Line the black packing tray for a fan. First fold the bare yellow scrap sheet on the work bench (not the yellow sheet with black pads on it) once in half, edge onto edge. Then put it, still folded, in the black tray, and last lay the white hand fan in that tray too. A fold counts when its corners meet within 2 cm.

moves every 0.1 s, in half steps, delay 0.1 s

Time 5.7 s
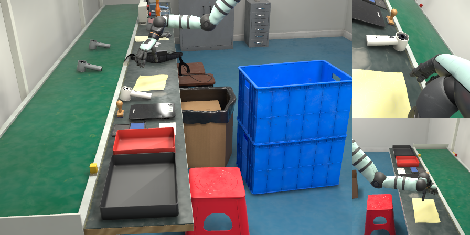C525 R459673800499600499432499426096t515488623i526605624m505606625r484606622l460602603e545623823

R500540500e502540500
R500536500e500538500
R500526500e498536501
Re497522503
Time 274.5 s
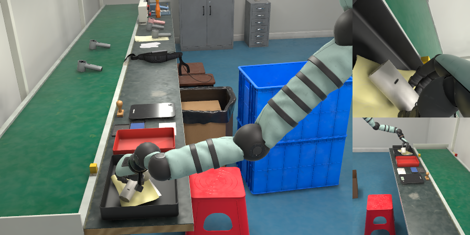C525 R462690529522581554407500537032t515523624i523570625m505570625r487567622l468567609e550633484

R501500504
R504500509500504500500
R505500512500506500500
R504498509500504500500
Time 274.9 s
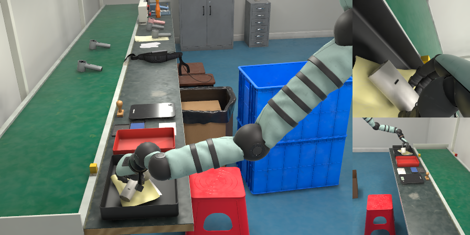C525 R463691530522581553408500538032t515523624i523570625m505570625r487567622l468567610e550633484

R504500509496504501500
R504502509493502504500
R502504509488502505500
R505506505486502505500
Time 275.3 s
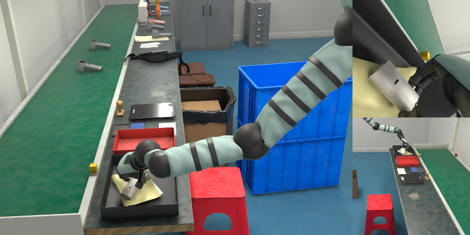C525 R464691532522583550409500541032t515523624i523570625m505570625r487567622l468567610e550634485

R503504507486502507500
R504506507488502505500
R503504503493500503500
Rr500495499l499497499
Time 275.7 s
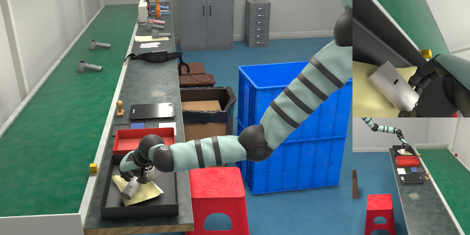C525 R464692533519589542409500542032t515523624i523570625m505570625r487568622l468567610e554636488

R502504500l499497499
R502504500l499498500
Rl499499500
Rt502530490l499499500
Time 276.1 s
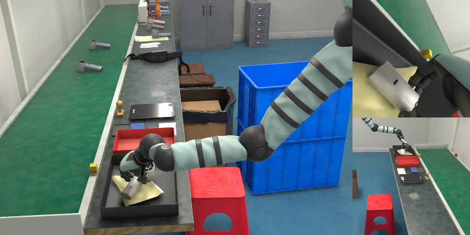C525 R464692533519589541409500542032t514523624i523570625m505570625r487568622l468568609e554637489

Rl499498500
R502498500l499498500
R502482500l499498500
R500466500l499498500
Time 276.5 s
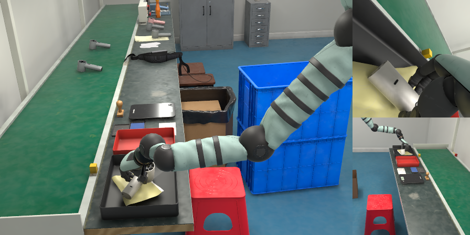C525 R465692533519589541409500542032t515523624i523570625m505570625r487568622l468568609e554637489

R499458498500498502500l499498500
R503464497500494500500l499498500
R507478497502482499500l499498500
R505488497504472501500l499498500
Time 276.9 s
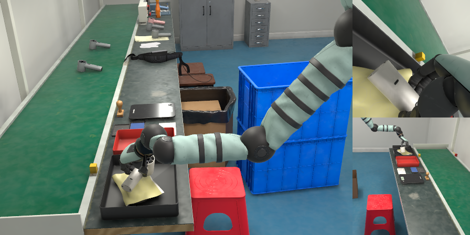C525 R465684533517589541408500538032t515523624i523570625m505570625r487568622l468568609e555637488

R507492497506466501500l499498500
R507492496506464501500l499498500
R507492496506464501500l499498500
R507494496504464501500l499498499
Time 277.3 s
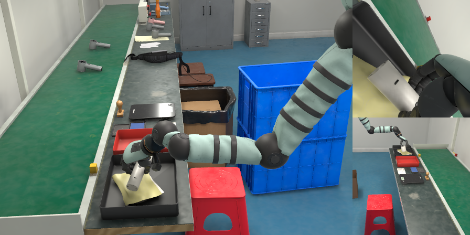C525 R466682532505588548401498513032t515523624i523570625m505570625r487568622l468568610e565644490

R507494496504462501500l499498499
R509494498506462501500l499498500
R509494498506464501500l498499500
R509494496504464501500l498499500
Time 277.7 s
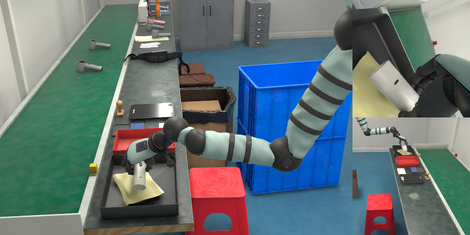C525 R467681531490586551401498484032t515523624i523570625m505570625r487568622l468568609e575649494

R507494496504464501500l498499500
R509494498504464501500l498499500
R507494497504464501500r500494498l498499500
R507494497504464501500t503530490l498499500
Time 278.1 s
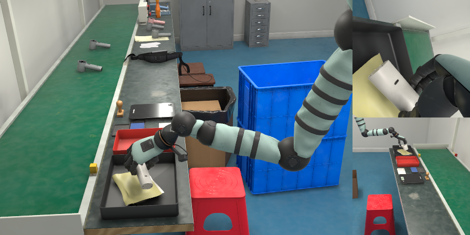C525 R469679530476584550409499458032t515523624i523570625m505570625r487568622l468568609e582652499

R505496497502470500500l498499500
R504496501500480500500r500495498l498499500
R502498500500490500500l498499500
Rl498499500
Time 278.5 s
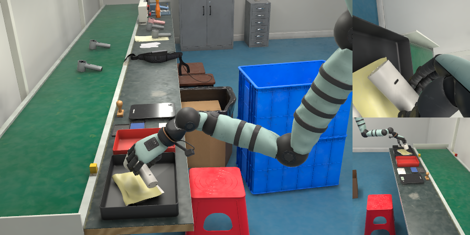C525 R470679530467582546419500441032t515523624i523570625m505570625r487568621l468568609e582651504

Rr500496499l498499500
Rl498499500
Rl498499500
R499500498l498499500
Rl498499500 B500499500
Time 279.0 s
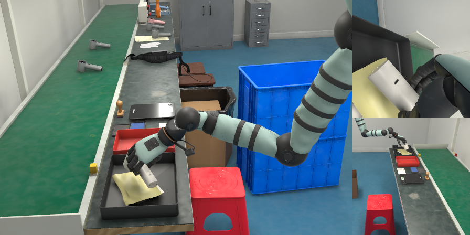C525 R470679530467582546419500441032t515523624i523570625m505570625r487568621l468568609e582651504

R499498496l498499500 B500498500
R501498496l498499500 B500497500
R501500494l498499500 B500497500
R499500494l498499500 B500497500
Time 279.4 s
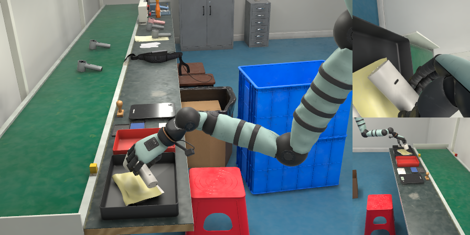C525 R470679530467582546419500441032t515523624i523570625m505570625r487568621l468568609e582651504

R500498492l498499500 B500496500
R500498490l498499500 B500495500
R501500488i499484495l498499500 B500494500
R501500488l498499500 B500494500
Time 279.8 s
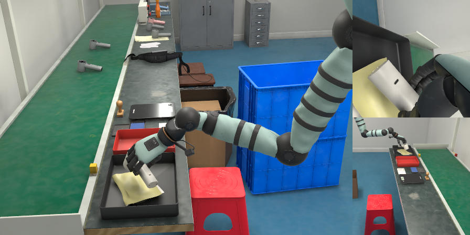C525 R470679530467582546419500441032t515523624i523570625m505570625r487568621l468568609e583651505

R501498488l498499500 B500493500
R499498485l498499500 B500493500
R500498484t502530491l498499500 B500492500
R500500482l498499500 B500491500
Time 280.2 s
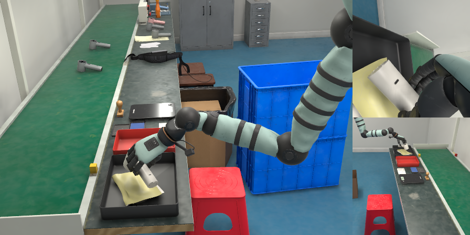C525 R470679530467583546419500441032t515523624i523570625m505570625r487568621l468568609e583652507

R500500482l498499500 B499491500
R500498482l498499500 B499490500
R501498478t502530490l498499500 B500490500
R501500480i499484496l498499500 B500489500
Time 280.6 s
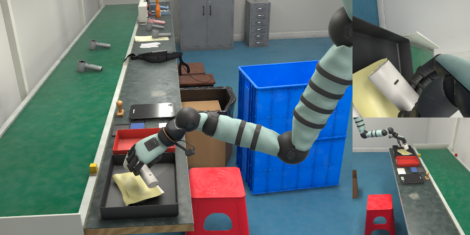C525 R470679529467583546419500441032t515523624i523570625m505570625r487568621l468568609e584652509

R499500477i499484496l498499500 B500489500
R502500476l498499500 B500488500
R500498475l498499500 B500487500
R500498475l498499500 B500487500
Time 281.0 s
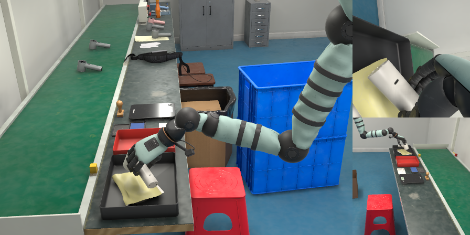C525 R470679529467583546419500441032t515523624i523570625m505570625r487568621l468568609e585653512

R502498476l498499500 B500487500
R501500471l498499500 B500487500
R501500471l498499500 B500486500
R501498471l498499500 B499485500
